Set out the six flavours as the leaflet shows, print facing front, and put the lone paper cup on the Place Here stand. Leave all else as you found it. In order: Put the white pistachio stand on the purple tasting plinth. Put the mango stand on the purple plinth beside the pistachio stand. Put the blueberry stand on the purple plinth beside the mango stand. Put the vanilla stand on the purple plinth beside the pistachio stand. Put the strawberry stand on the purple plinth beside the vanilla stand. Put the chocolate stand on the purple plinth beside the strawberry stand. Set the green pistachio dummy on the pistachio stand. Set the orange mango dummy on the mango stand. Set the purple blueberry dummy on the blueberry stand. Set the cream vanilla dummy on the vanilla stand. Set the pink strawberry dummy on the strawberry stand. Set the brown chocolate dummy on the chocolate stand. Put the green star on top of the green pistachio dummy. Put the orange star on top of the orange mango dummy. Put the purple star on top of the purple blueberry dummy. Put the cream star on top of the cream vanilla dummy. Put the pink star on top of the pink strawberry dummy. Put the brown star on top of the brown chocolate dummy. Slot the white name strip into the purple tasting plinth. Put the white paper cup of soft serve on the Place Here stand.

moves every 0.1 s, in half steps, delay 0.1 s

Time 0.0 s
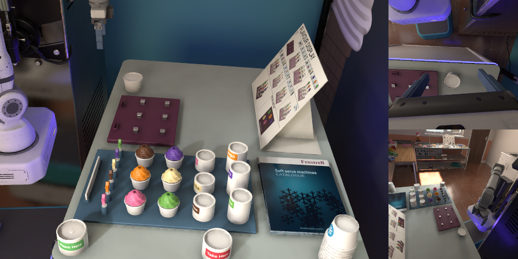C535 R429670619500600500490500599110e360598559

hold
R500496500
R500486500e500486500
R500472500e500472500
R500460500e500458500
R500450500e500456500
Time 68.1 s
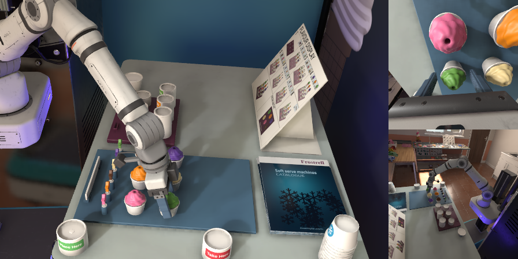C535 R497708460526597499504500600074e422599509

hold
R500500500500500500474
hold
hold
hold
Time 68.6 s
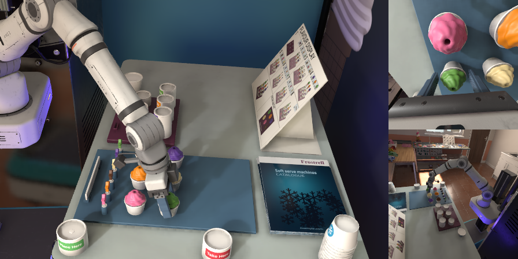C535 R497708460526597499504500600058e422599509

hold
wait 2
R498498501500500500495
hold
hold
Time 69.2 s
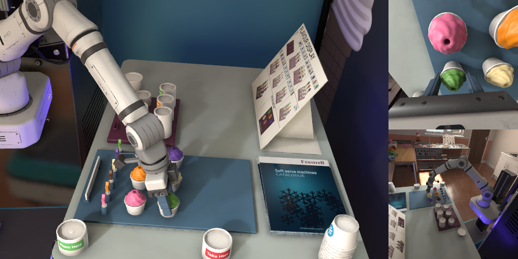C535 R497708460526597499504500600053e422599510

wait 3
R500490500
R500476500
R499454507
R499436519
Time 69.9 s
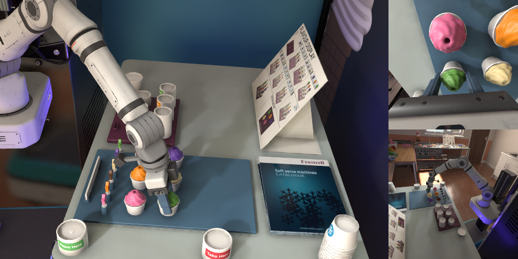C535 R497705460526597499504500600053e421597511

R498426547
R494428574
R493440597
R494450606
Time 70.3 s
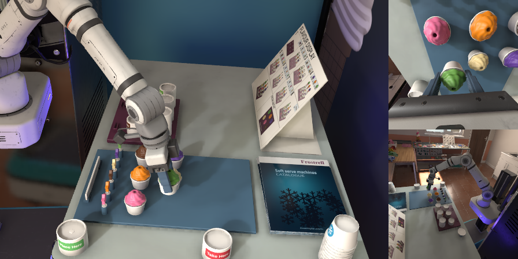C535 R496691471526597499504500600053e416586521

R495462612
R494468615
R492474616
R492478616
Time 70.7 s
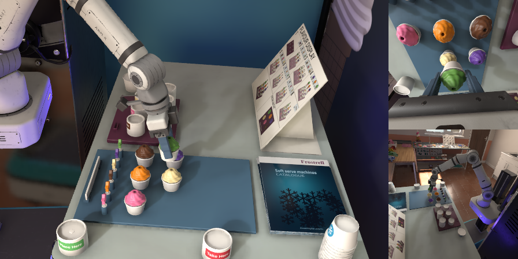C535 R495684494526597499504500600053e410577534

R492482616
R493484617
R493488617
R493490617
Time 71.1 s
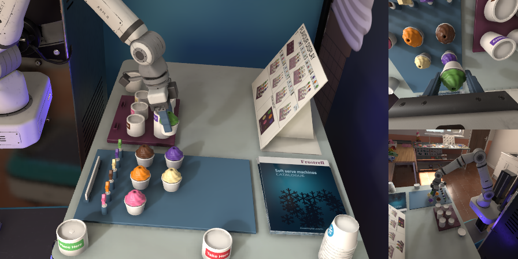C535 R494680517526597499504500600053e405572545

R493494617
R493494617
R493498617
R493498617
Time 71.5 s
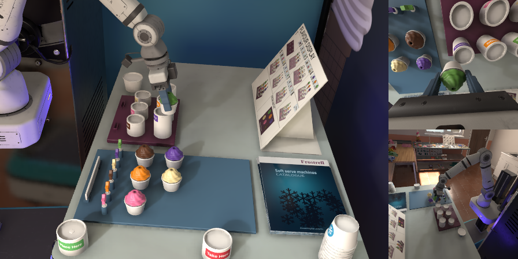C535 R492679541526597499504500600053e402569554

R493502617
R493504617
R492508616
R493512613
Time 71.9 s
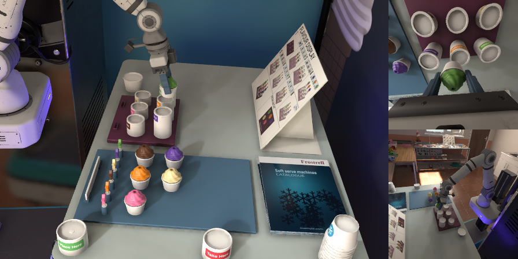C535 R491680565526597499504500600053e401569563

R494514599
R495518580
R496520552
R498518526
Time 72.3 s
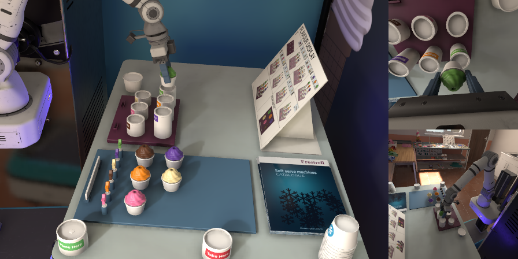C535 R490683584526597499504500600053e403570569

R499512510
hold
hold
hold
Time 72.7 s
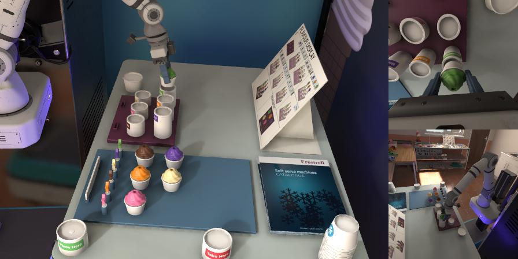C535 R490685586526597499504500600053e404571570

hold
R501502497
R501506497
R501510497
R500510500
R500510500
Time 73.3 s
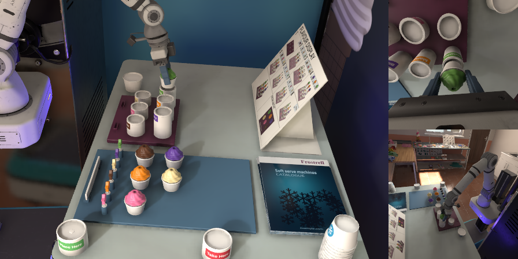C535 R490687585526597499504500600053e405571570

R500510500
R500510500
R500508500
hold
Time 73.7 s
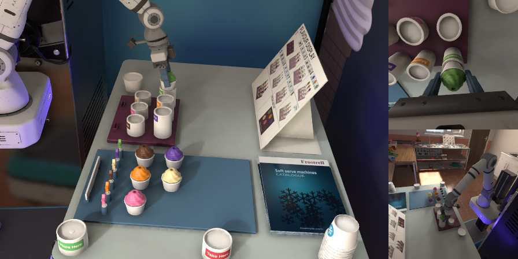C535 R490689585526597499504500600053e406572570

hold
hold
R500500500500500500512
hold
hold
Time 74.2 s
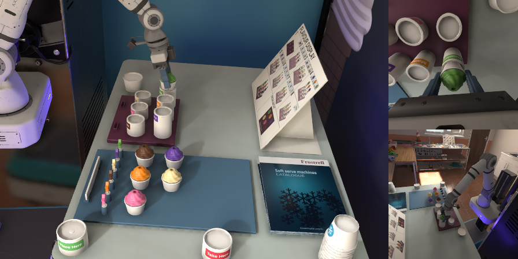C535 R490689586526597499504500600061e406572570

hold
R500494500
R500486500
R500468500
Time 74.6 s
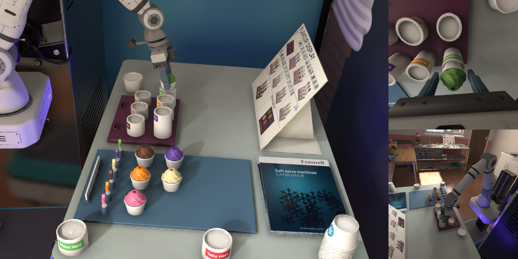C535 R490688586526597499504500600065e406571570

R500450500
R498440492
R496448480
R494462455
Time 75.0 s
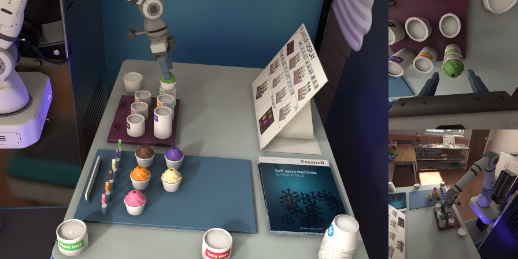C535 R490678584526597499504500600065e400568568

R491478430
R487490405500500500509
R485500392
R485506388
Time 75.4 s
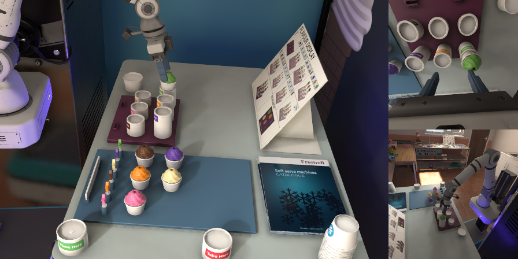C535 R488675567526597500503499600072e395566562

R484510386
R486512385
R484514386
R484518386
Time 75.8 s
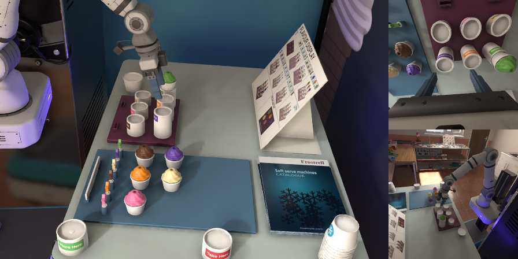C535 R484677544526597500503499600074e395566555

R485520388
R485520388
R485522388
R485524388
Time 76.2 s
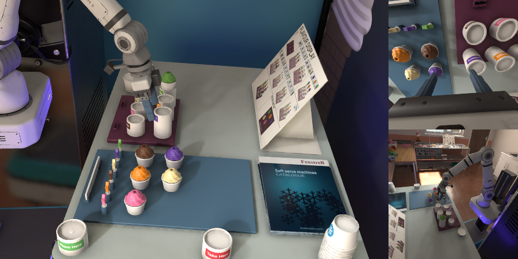C535 R481681521526597500503499600074e397568546

R485526388
R486528389
R485532392
R488532402
